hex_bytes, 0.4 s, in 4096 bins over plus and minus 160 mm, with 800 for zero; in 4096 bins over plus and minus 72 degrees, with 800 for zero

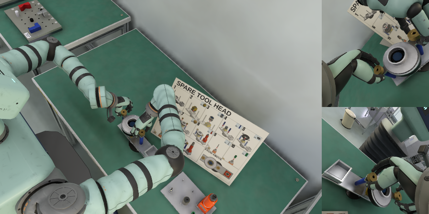R 14 946 497, 0 100 0, -84 0 -54, 30, tips 13 18 105, 20 61 106, 6 60 105. L -68 946 591, 0 100 0, -77 0 -64, 30, tips 13 -18 105, 20 -60 106, 5 -60 105. Base. Camera 1080, 8 83 55, 100 -10 0

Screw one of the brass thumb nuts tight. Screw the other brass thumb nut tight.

8008008008058017FFC1C80184B8008007B48008007CF80D7FE8048057FE8037FEC4D7FF7B180080084E800800838800800800800
